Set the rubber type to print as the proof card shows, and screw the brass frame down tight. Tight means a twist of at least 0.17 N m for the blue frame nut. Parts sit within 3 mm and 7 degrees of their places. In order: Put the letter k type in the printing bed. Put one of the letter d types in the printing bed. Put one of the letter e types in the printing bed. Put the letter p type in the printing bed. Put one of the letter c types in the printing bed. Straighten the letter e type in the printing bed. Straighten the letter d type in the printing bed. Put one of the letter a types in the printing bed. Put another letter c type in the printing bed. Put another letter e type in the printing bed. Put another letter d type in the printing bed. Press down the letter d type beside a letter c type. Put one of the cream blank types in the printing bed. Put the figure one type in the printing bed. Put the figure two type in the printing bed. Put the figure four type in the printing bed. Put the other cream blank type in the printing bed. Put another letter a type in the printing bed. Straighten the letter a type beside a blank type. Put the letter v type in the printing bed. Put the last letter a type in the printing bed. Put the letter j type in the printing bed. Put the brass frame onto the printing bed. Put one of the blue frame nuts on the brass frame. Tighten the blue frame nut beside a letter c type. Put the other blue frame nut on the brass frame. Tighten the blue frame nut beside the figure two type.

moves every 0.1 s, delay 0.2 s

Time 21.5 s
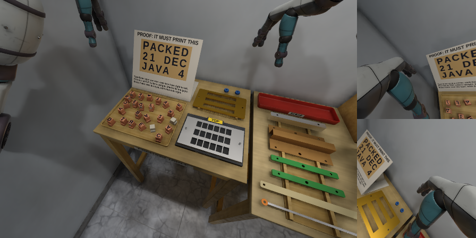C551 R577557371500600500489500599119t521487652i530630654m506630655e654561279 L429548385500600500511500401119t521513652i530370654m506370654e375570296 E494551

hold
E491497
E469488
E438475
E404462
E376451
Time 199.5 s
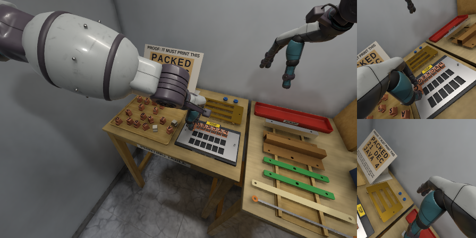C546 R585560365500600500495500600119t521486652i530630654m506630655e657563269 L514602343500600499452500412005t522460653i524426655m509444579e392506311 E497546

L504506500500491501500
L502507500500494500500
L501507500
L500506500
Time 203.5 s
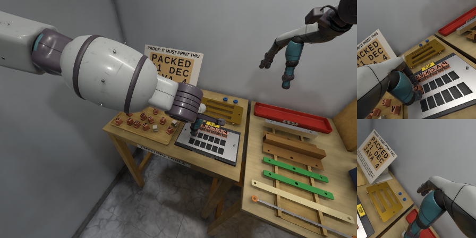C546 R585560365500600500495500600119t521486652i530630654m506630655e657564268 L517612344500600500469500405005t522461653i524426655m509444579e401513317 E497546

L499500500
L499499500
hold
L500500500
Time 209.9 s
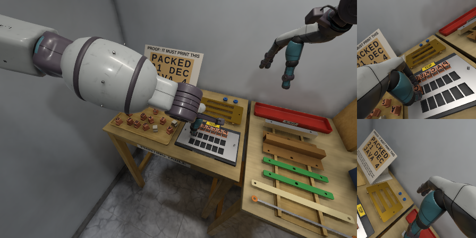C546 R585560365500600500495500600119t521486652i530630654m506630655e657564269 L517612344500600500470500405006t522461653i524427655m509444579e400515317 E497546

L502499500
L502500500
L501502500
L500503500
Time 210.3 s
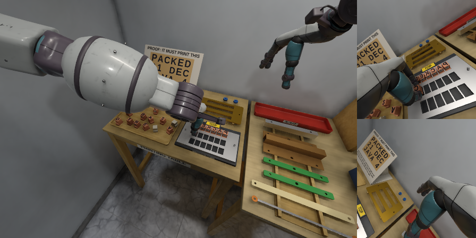C546 R585560365500600500495500600119t521486652i530630654m506630655e657564268 L517612344500600500470500405006t522461653i524427655m509444579e401515317 E497546

hold
hold
hold
L500502500
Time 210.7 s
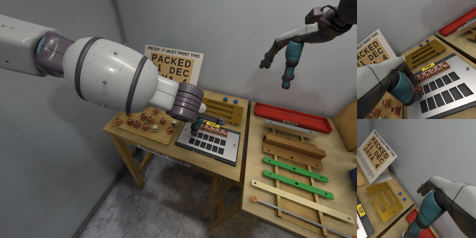C546 R585560365500600500495500600119t521486652i530630654m506630655e657564269 L517612344500600500470500405006t521461653i524427655m509444579e401515318 E497546

hold
hold
hold
L501500500
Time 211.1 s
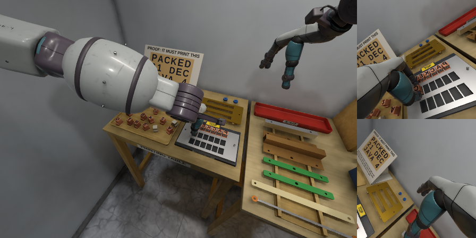C546 R585560365500600500495500600119t521486652i530630654m506630655e657564269 L517612344500600500470500405006t521461653i524427655m509444579e401515318 E497546

hold
L501500499
L501499498
hold
L500501499
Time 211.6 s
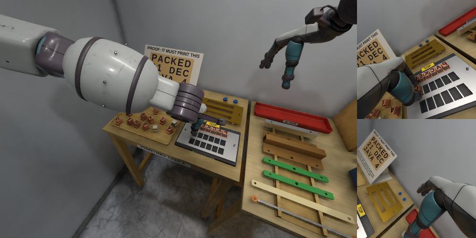C546 R585560365500600500495500600119t521486652i530630654m506630655e657564268 L518612344500600500470500405006t521461653i524427655m509444579e401515318 E497546

hold
L500502500
L500503500
L499502500
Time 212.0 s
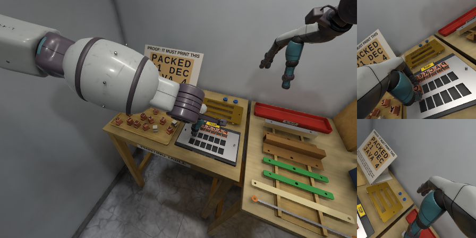C546 R585560365500600500495500600119t521486652i530630654m506630655e657564268 L518612343500600500470500405006t521461653i524427655m509444579e401515318 E497546

L500502500
hold
L501503500
hold
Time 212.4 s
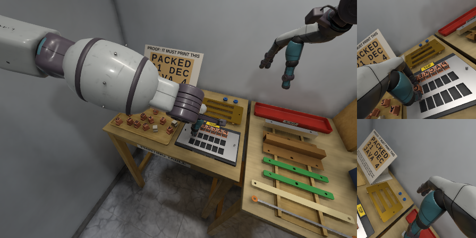C546 R585560365500600500495500600119t521486652i530630654m506630655e657564268 L518612344500600500470500405005t521461653i524426655m509444579e401516318 E497546

L500503500
hold
L500501500t503486496
L500502500
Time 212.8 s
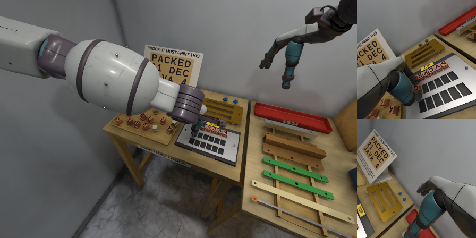C546 R585560365500600500495500600119t521486652i530630654m506630655e657564268 L518613343500600500470500405006t521461653i524426655m509444579e401516318 E497546

hold
L500502500
L500502500499500500500
L500503500
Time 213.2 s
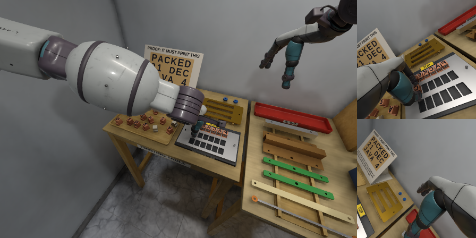C546 R585560365500600500495500600119t521486652i530630654m506630655e657564268 L518614344500600500470500405006t522461653i524426655m509444579e401517318 E497546

hold
L500504499500500500500
hold
L500503500501500500500
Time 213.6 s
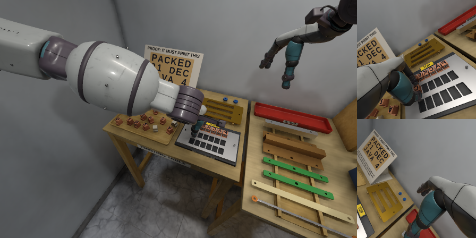C546 R585560365500600500495500600119t521486652i530630654m506630655e657564269 L518614344500600499470499405006t522461653i524426655m509444579e401517318 E497546

L500502500501500499500
hold
L500502500
L500500500
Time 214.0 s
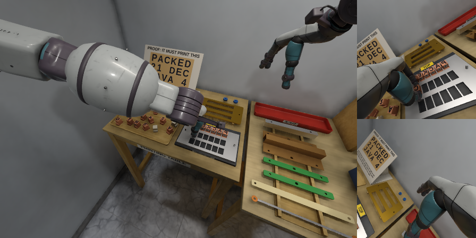C546 R585560365500600500495500600119t521486652i530630654m506630655e657564268 L518614344501600501470501405006t521461653i524426655m509444579e401518318 E497546

hold
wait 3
L500499500500500501500
L500498500499500502500t503490498i502510497
Lt501497499i501504499
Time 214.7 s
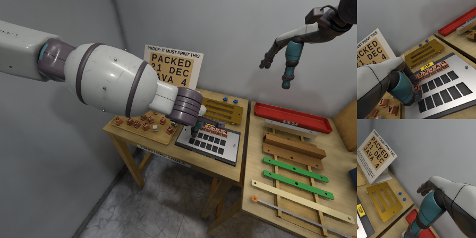C546 R585560365500600500495500600119t521486652i530630654m506630655e657564268 L518614344501600501470501405006t522461653i524426655m509444579e400518318 E497546

L501499500t499500500i500499500
Lt499500500
Lt500501500
Li499499500
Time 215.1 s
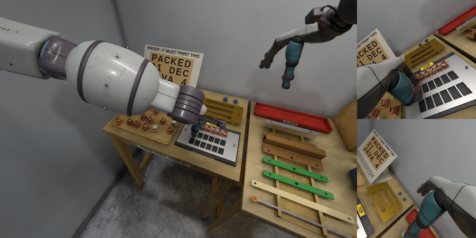C546 R585560365500600500495500600119t521486652i530630654m506630655e657564268 L518613343499600500470500405008t521462653i524425655m509444579e401517318 E497546

Lt500503500i499497500
Lt500503499i499496499
Lt500502500
Li499496500
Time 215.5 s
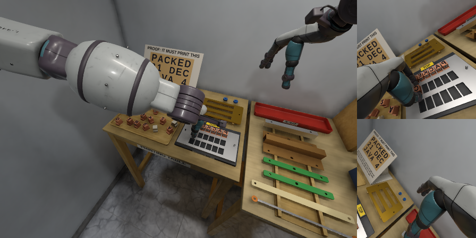C546 R585560365500600500495500600119t521486652i530630654m506630655e657564268 L518613343499600500470500405011t521465653i524424655m509444579e401517318 E497546

Lt500499500
Lt500498500i499496501
Lt500498500
Li499496501
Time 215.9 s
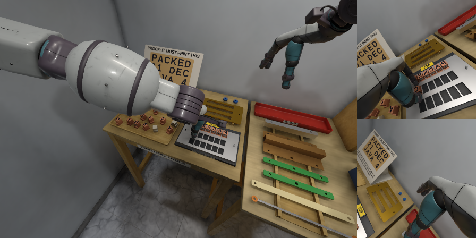C546 R585560365500600500495500600119t521486652i530630654m506630655e657564268 L518613343499600500470500405012t521466653i523422654m509444579e401517318 E497546

Li499496501
hold
L499500501i499496501
L499499501
L499497500i499496501
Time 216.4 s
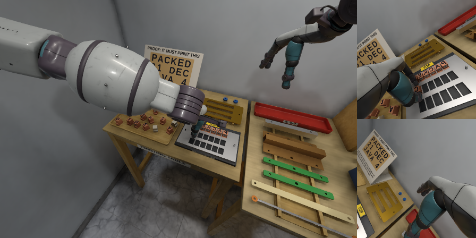C546 R585560365500600500495500600119t521486652i530630654m506630655e657564269 L518613343499600500470500405011t521464653i523422655m509444579e401517318 E497546

L500495500
L500492500
L500490500i500502500
L499486500500501500500i500501499m500499504e497489496
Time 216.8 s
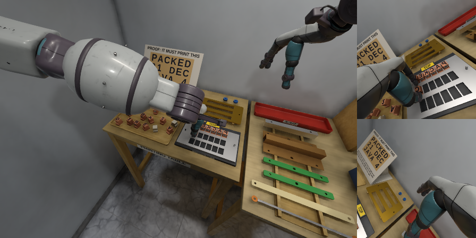C546 R585560365500600500495500600119t521486652i530630654m506630655e657564268 L517612343499600500470500405013t521464653i523418656m509444579e401516318 E497546

L499484500500503500500t500501500m500502508
L498486501500506500500t500502500i500499499m500504507
L496490501500509500500i500499500m500501507
L493495502500512500500m500498505e484495491
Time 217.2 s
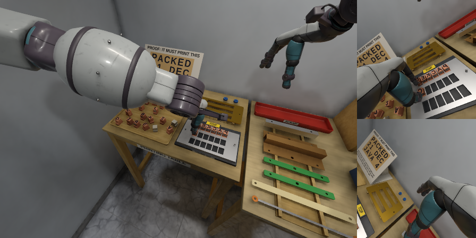C546 R585560365500600500495500600119t521486652i530630654m506630655e657563269 L517606343499600500468500405012t521464653i523419655m509444583e399512316 E497546

L492498502500514499500m500498504
L491500502500517499500m500500503
L490501502499518500500e480496488
L490500502499519500500
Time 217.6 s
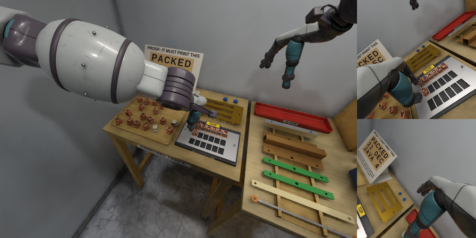C546 R585560365500600500495500600119t521486652i530630654m506630655e657564268 L515603344499600501453500412014t521466653i523418655m509445591e393510313 E497546

L490499502499519500500
L490500502500519499500e487491489
L490500503500519499500
L490500502499519500500
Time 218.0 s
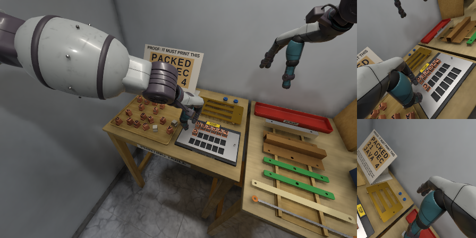C546 R585560365500600500495500600119t521486652i530630654m506630655e657563268 L511603344499600500430499428014t521466653i523418655m509446592e386508308 E497546

L490500502499518500500
L490500502499518500500
L489500502499519500500
L489500502499519500500
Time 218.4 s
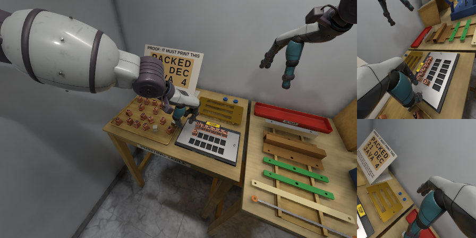C546 R585560365500600500495500600119t521486652i530630654m506630655e657564268 L507603345499600501413500450014t521466653i523418655m509446592e382504304 E497546

L489501502499519500500
L490501501499519500500
L490500501499519500500e490528500
L490499502500519500500
